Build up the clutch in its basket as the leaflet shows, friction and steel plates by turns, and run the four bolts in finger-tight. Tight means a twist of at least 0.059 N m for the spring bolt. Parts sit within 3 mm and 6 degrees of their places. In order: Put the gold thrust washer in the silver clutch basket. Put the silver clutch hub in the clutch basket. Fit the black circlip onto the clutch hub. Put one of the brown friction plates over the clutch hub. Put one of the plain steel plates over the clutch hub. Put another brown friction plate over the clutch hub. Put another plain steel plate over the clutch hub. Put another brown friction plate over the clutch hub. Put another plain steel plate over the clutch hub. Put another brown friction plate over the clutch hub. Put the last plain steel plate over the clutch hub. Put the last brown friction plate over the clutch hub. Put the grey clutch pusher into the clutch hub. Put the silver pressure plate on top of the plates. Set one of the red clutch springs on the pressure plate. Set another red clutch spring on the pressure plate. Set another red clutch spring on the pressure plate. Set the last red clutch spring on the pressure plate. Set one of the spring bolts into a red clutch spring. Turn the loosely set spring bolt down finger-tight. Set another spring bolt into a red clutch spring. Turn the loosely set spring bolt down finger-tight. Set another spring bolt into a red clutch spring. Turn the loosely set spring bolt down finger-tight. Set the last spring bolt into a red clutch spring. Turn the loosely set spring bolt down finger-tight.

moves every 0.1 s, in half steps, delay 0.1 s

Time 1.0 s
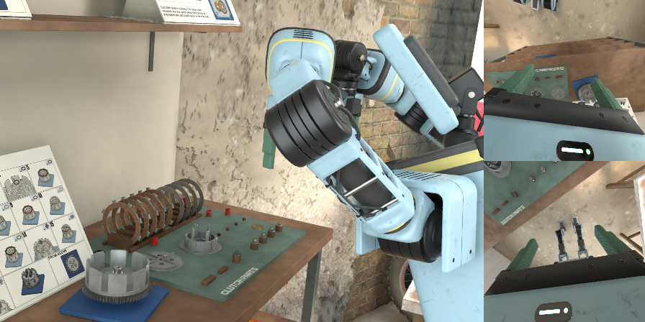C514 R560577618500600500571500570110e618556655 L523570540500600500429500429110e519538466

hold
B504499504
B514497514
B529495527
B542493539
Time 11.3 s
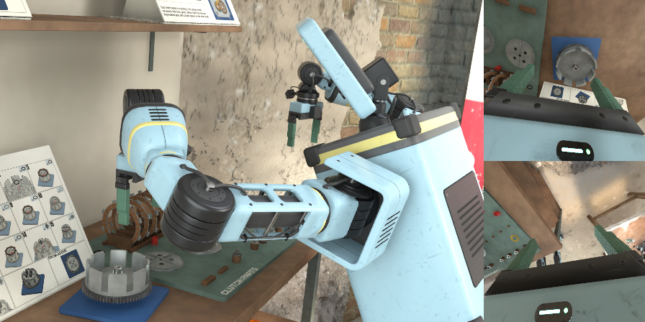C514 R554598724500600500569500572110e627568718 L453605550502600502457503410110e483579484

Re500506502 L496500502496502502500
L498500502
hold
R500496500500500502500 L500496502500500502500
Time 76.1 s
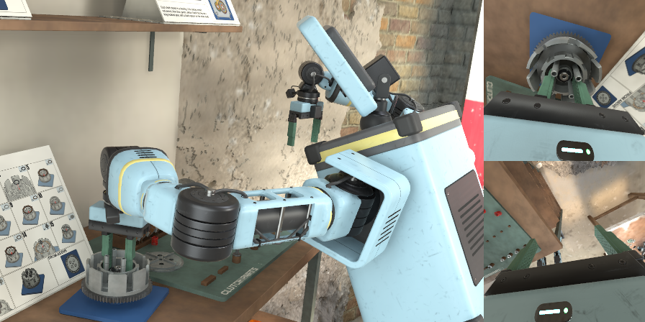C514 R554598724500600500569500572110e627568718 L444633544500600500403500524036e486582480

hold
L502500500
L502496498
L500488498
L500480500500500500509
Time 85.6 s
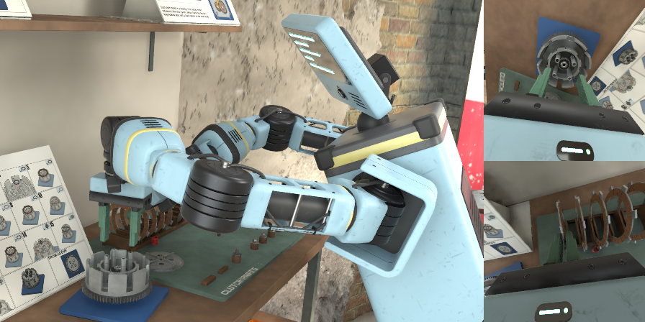C514 R441627608437571531544500590003e524574649 L444618544500600500403500524050e490571482

hold
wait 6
R500496500
R500490500
R502482498
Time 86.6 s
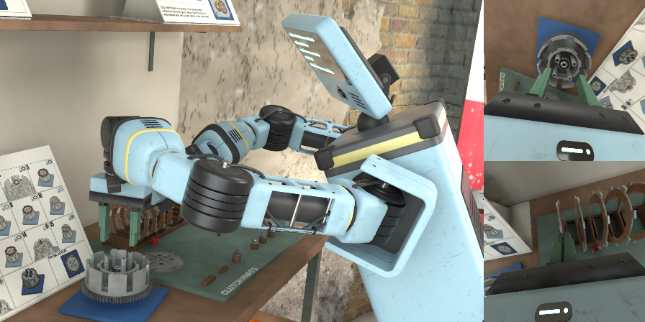C514 R441626608437571531544500590002e524573649 L444618544500600500403500524050e490571482

R502476498
R505468497 L501496506504504501500
R511462495 L504492517508508499500
R520454491498500502500 L508486527512514500500
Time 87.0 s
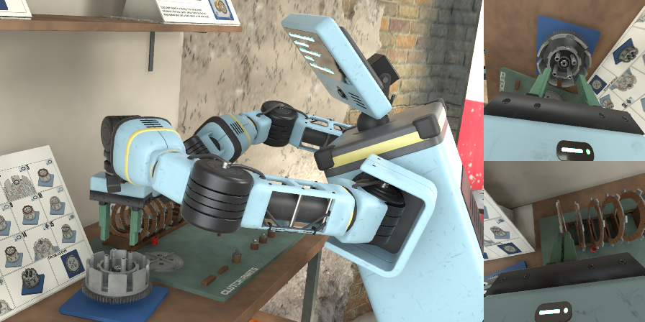C514 R442620608437571531544500590002e525571649 L444617545500600502403499526050e490571482

R528448488496500501500 L513482538518520499500
R540446486492500503500 L516478547522524499500
R551446483487500504500 L515476551524524499500
R555450482483498506500 L515476551524526499500
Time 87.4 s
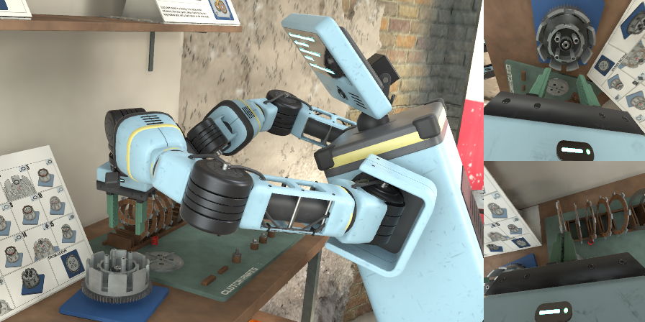C514 R449609605435571528544505590002e527564652 L446613553502599515408495540050e490572483

R557456480477498505500 L515476551524526499500
R551472485473498506500 L515476549525526497500
R540484489469498508500 L515472549525526497500
R529496496467496507500 L515474549524524499500
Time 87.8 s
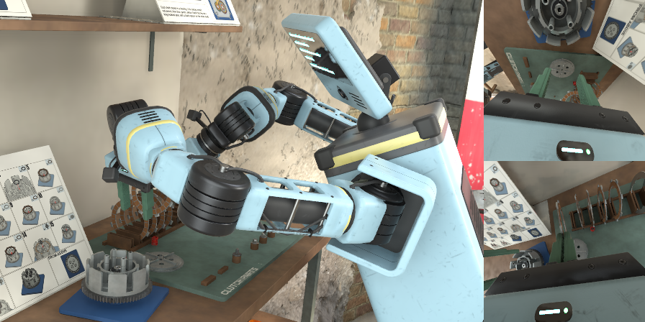C514 R460601601431571514542523588002e530559661 L450608564508594532418488555050e489573484

R524502499467496507500 L515474549524524499500
R522504501466498509500 L517474549525526497500
R522504499466498509500 L517474551525526497500
R522504499466496509500 L519480549524524499500
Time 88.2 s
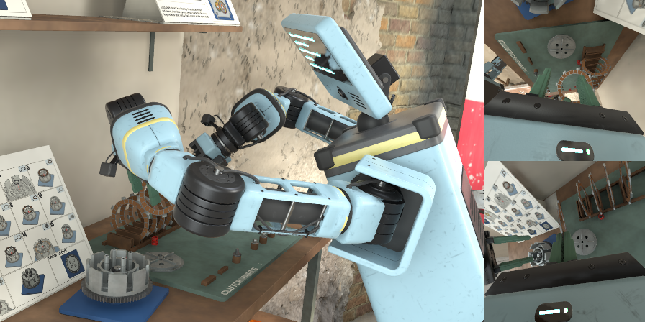C514 R466601601426568495538547580002e533563674 L453602575516587547429477567050e487574487

R522504501466496509500 L521488549522522499500
R522502501466496509500 L523498550518518499500e492508517
R520502501471498508500 L523506550514514498500
R514500500479498505500 L524510546512512500500
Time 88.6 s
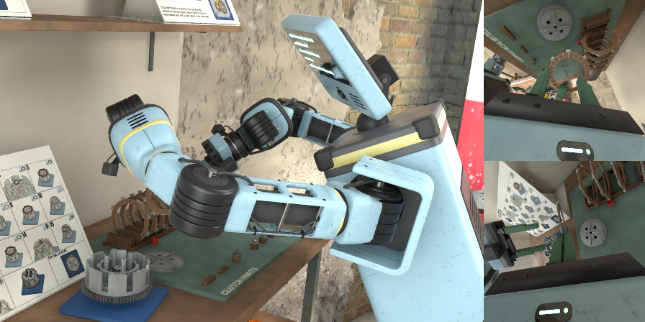C514 R471602601423559477532568566002e537572685 L458601586525579556440467573050e485577491

R508498499485498504500 L523510540512512500500
L516512529508508499500
L509508520504506501500
R500500500 L505504509
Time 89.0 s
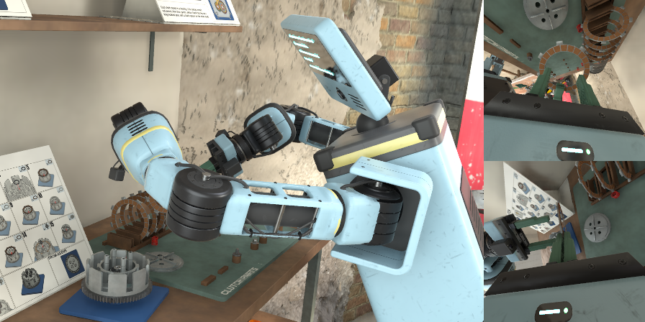C514 R472602601422555471530574560002e539577690 L462603593529575559445462574050e483579495

L502500502502500500500
L500500500
hold
hold
hold
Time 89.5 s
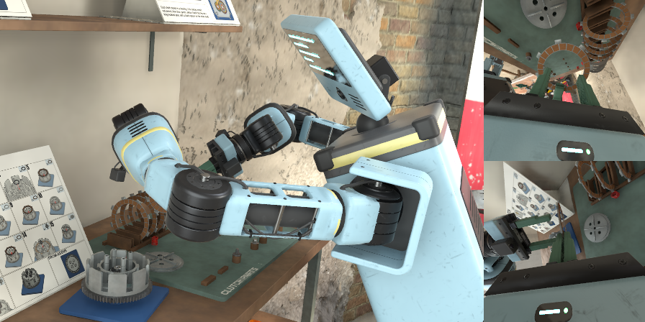C514 R472602601422555471530574560002e539577690 L463603594529574560446461574050e483580495

hold
L502504502
L505508507
L507512509498500500500
L508514511
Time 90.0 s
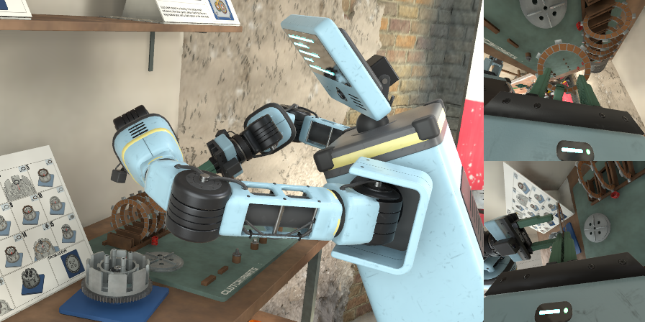C514 R472602601422555471530574560002e539577690 L463604595529574560446461575050e482580496

L508516513
L507514511
L503510507
L501508504
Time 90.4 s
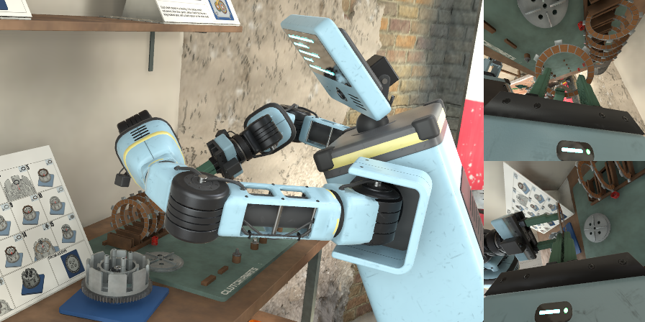C514 R472602601422555471530574560002e539577690 L465607597529575559446462575050e482581497

L502504502
L502500502500500500519
L500500500
hold
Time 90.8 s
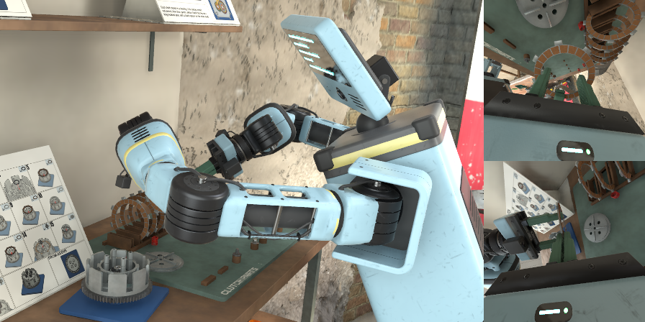C514 R472602601422555471530574560002e539577690 L465608598529575559446462575058e482582497

hold
hold
hold
hold
hold
hold
hold
L500500500500500500506
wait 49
R500500500500500500514
R500500500500500500511
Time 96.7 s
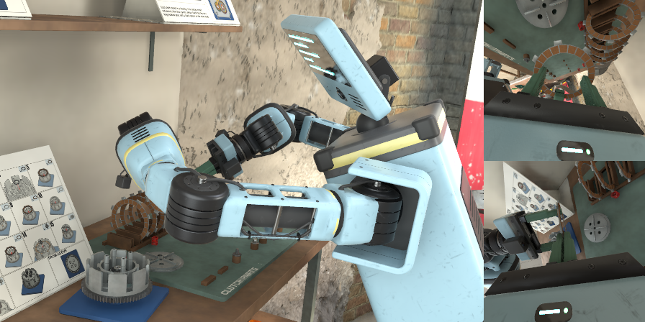C514 R472602601422555471530574560002e539577690 L465608598529575560445462575066e482582497

hold
hold
R500500500500500500507
hold
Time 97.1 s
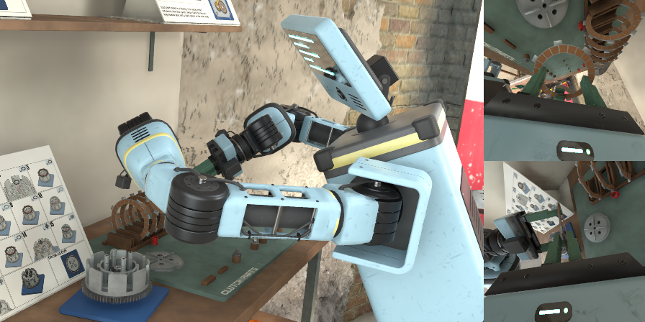C514 R472602601422555471530574560013e539577690 L465608598529575560445462575066e482582497

hold
hold
R502498500
R506496503
R513492506500500500505
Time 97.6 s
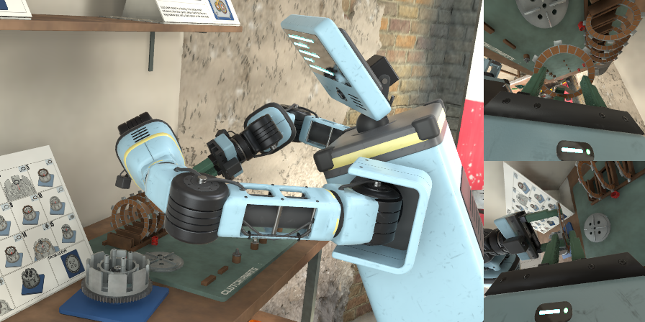C514 R473602601422555471530574560020e540577690 L465608598529575560445462575066e482582497

R523486509
R524486516502500500497e514480512 L499500496498500502500
R521492525508502499500 L494502485493498503500
R513504536517502494500 L486506470488492502500
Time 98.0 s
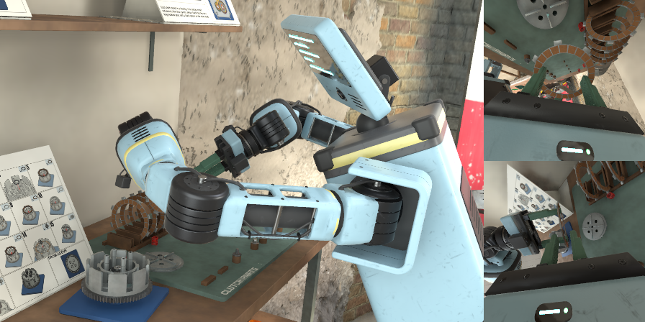C514 R477599604422555472530573561022e542574692 L465608597529576559446462575066e482581497

R503516549525502491500 L478510453481488503500
R498524556529502492500 L474512440475486507500
R496526560531502492500 L471512431471484508500
R495526562532504490500 L472512429471482508500
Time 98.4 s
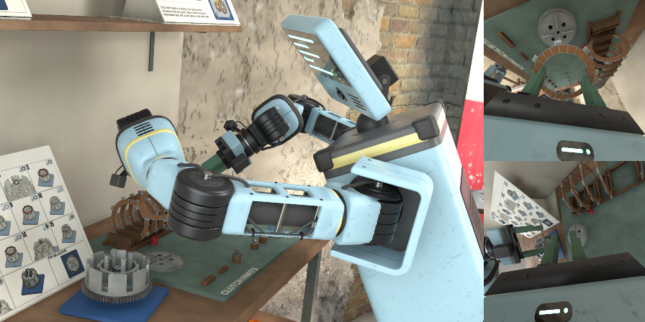C514 R478603614424563484534559573022e545570695 L460610586521585549440472575066e483579493

R493524564532504490500 L470512429471482508500
R493524562532504490500 L472512429471482506500e510478483
R495524562532504490500 L470512427471482506500
R495524562531502492500 L470512427471484508500
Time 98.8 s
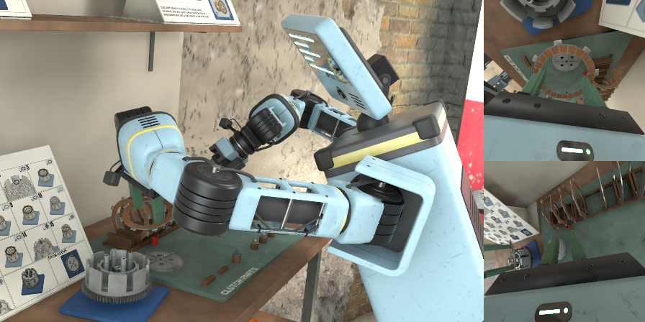C514 R476608628429570502540538584022e548567697 L454613571511594531431485571066e486575489

R495526562532502490500 L472516427471484508500
R495522562534504491500 L474514430473484506500
R493522562531504492500 L477518432475486505500
R490524555527502494500 L480524439479488505500
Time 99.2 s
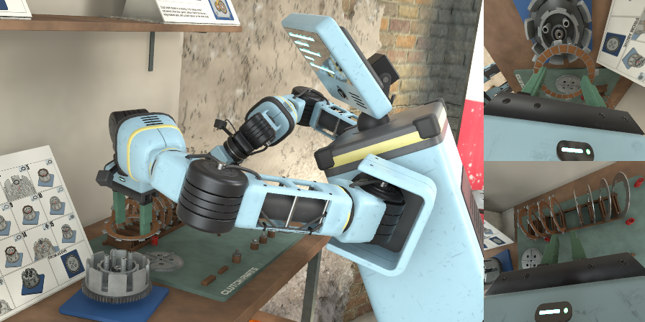C514 R476613640433572518543517589022e549565697 L448615557504599514424494565066e488573485

R487526547521502495500 L482526445483490506500
R481528534513502496500 L486528458488494502500
R477530521 L491528475494496501500
R478526513 L496530487496498501500
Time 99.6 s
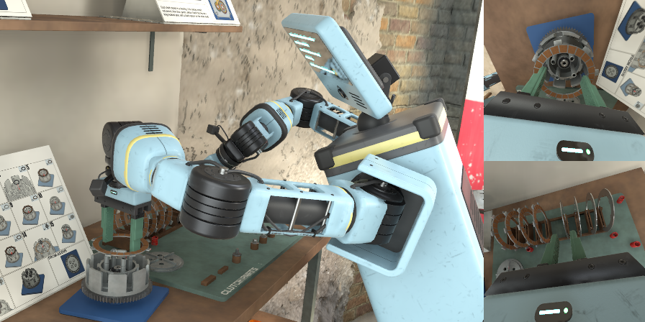C514 R472619651437571531544500590022e548566697 L444622545500600501420500559066e489574482

R483518508 L499530496e500502498
R491512505 L500522500
L500514502
L500508500
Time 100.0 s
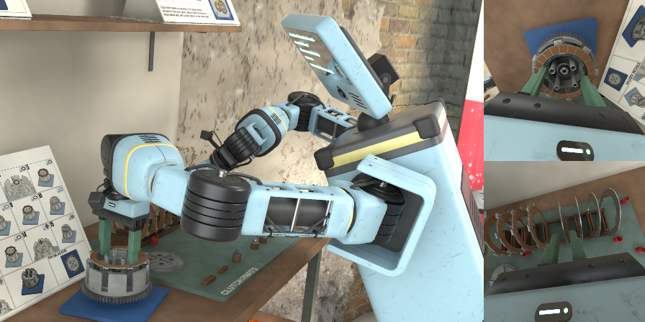C514 R469623652437571531544500590022e547569697 L444627544500600500419500559066e489575482

L500504500
hold
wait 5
R496502501
R494506501500500500496
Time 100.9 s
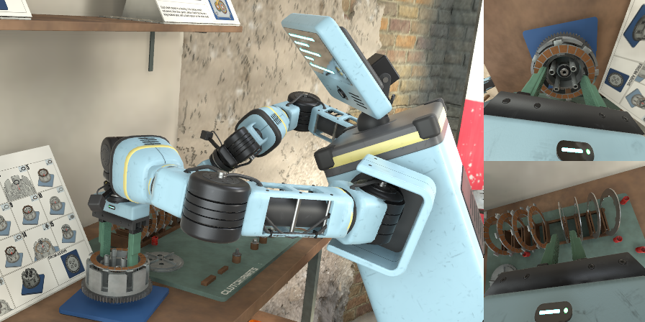C514 R469623652437571531544501590022e547569697 L444628544500600500419500559066e489575482

R490512503 L500502502
R487516506502500500496 L500504502
R485518508 L500508500
R485516506 L500508500
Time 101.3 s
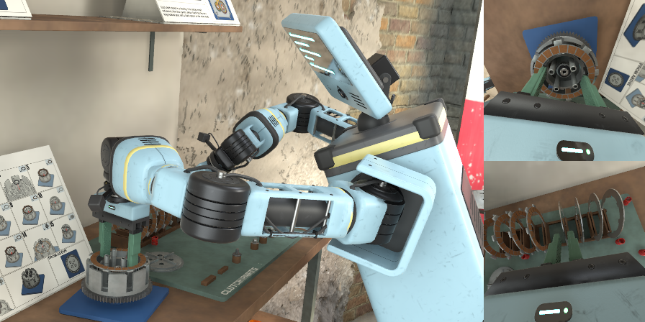C514 R467625653437571531544500590014e546570696 L444628544500600500419500559066e489576482

R487512504 L500508500
R491508505500500500486 L500508500
R495506503
L500504500
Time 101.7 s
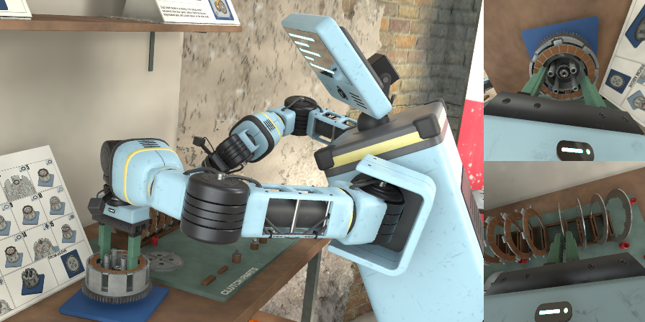C514 R464627654437571532544500590001e545572696 L444630544500600500419500559066e489576482

hold
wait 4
R500502500498500500500
hold
hold
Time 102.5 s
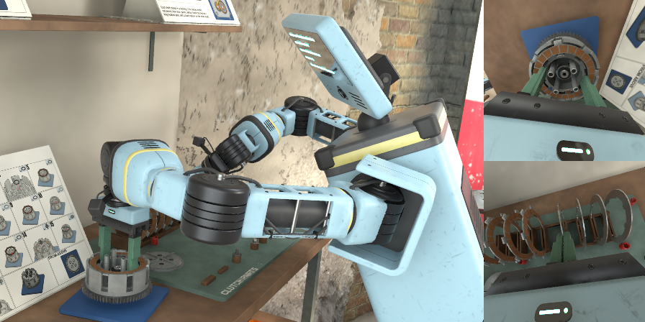C514 R464628654436570531544500590001e546572696 L444630544500600500419500559066e489576482

L500504502
L500504502500498500500
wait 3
L500504502500500500493
hold
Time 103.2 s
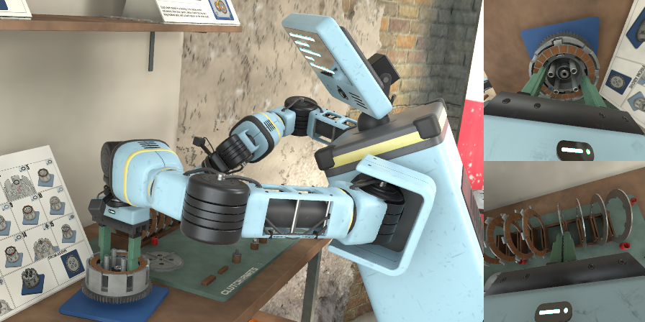C514 R464628654436570531544500590001e546572696 L444630544500600500419500558066e489576482

hold
L500504500
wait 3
L500504500500500500504
hold
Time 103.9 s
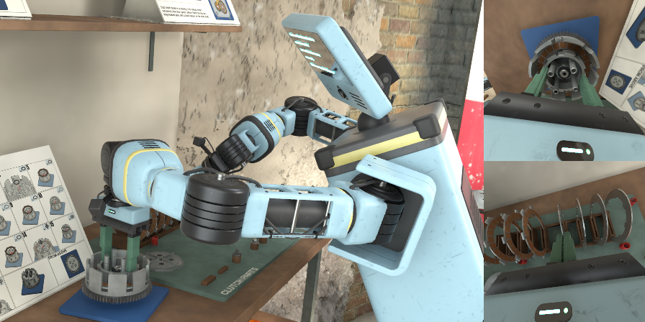C514 R464628654436570531544500590001e546572696 L444630544500600500419500558060e489576482

hold
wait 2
R500498500
R500494500e500488498
R500486500 L500504500500500500503
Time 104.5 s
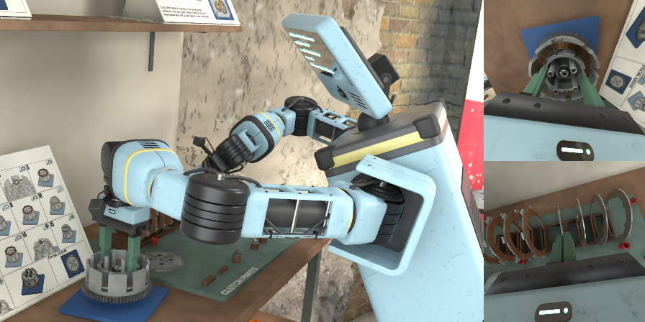C514 R464627654436570531544500590001e546572696 L444630544500600500419500558063e489576482

R502476498 L500504500500500500503
R504466499 L500502500500500500496
R509464495 L500496500e502490498
R515456492 L500488500
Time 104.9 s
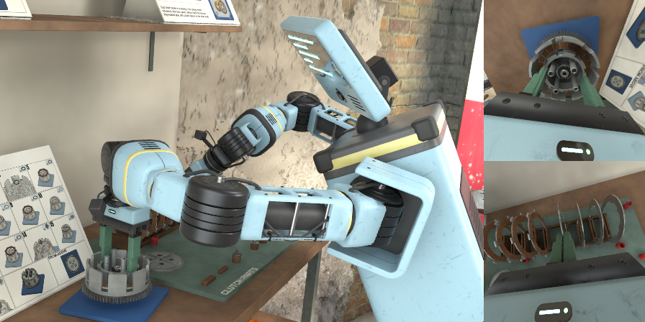C514 R465623654436571531544500590001e546569696 L444630544500600500419500558063e489577482

R522450487 L500476500
R531450478496500501500 L502466500502502500500
R535444469492500503500 L501458506504502499496
R540444457490498503500 L506456517508504497500
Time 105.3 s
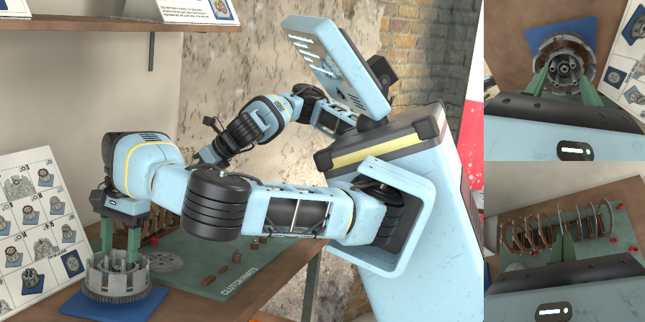C514 R471611650436571530544503590001e549563696 L444625544500600501419500559057e490575482

R542448449488498502500 L510458532515508496497
R534460444483498506500 L514462546521512495500
R522472443479498507500 L516464557527516494497
R508486441473498506500 L519466563529518494500
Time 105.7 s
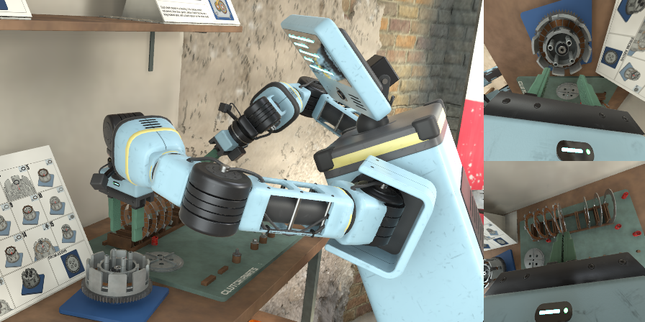C514 R479601639433571521543514589001e551558696 L447616552504599513423494564050e489573483

R497496439469498508500 L519466563529518492497
R489504436466498509500 L519464563529518492500
R485504437466496509500 L519464563531518492497e494498513
R485504437468496510500 L521464564531518492500
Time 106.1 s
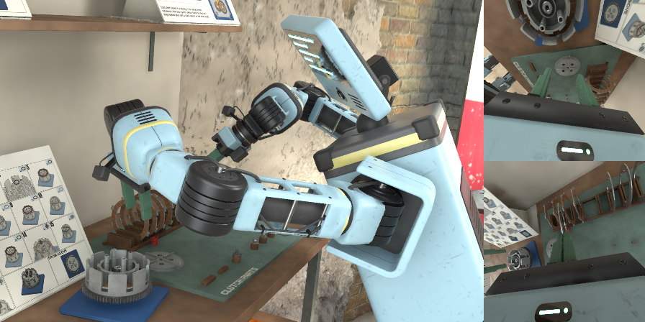C514 R478601625429570503540537584001e548561695 L451608566512594533432483572044e488573486

R487504438468496510500 L522464562529518494500
R487504438466496509500 L520470559527516494500
R486502439466496509500e483530492 L522476560525514493500
R488502442469498508500 L524492556521512495500
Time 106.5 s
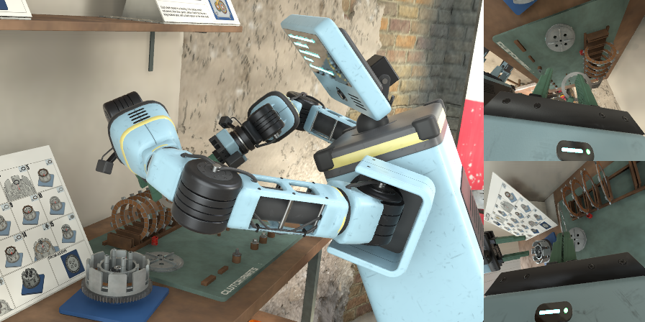C514 R475601612424564484535559573001e544568693 L455601579522584550441471575044e486574489

R489502448473498508500 L525504552517508496500
R491500460479498507500 L524510548515508496500
R495502475485498504500 L522514544510506497500
R498500488 L518510533508504497500
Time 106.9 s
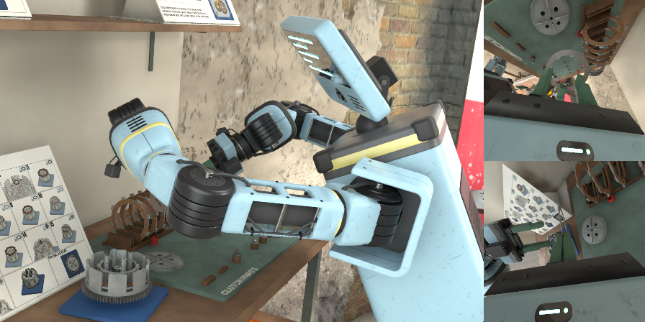C514 R472602602422556472530573561001e540574690 L461602590528576558445463575044e483578494

R498500498498500502500 L511506520
R500500500 L505504509502502500500
hold
hold
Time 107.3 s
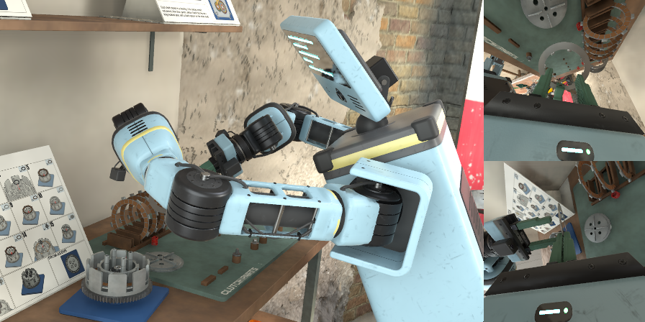C514 R472602601421555471530575560001e540576690 L463603594530575560446462575044e482579496

R500500500
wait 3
L502504502
L503508507
L505512509498500498500
L507514511
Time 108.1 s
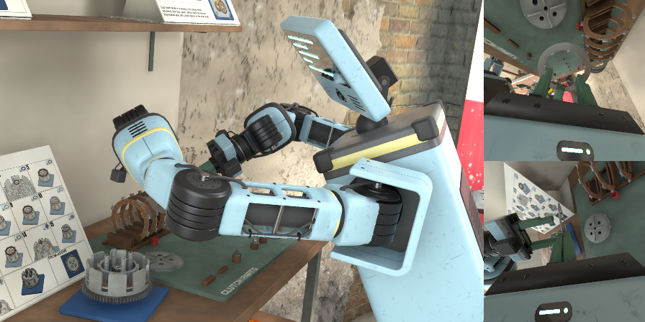C514 R472602601421555471530575560001e540576690 L463604595530575560446462575044e482580496

L506516513
L505514511
L503510507
L503506505
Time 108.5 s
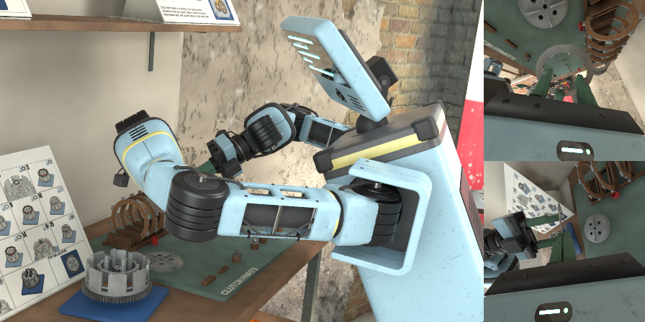C514 R472602601421555471530575560001e540576690 L464607597530575559446463575044e482581497

hold
L500500502500500500519
hold
L500500500
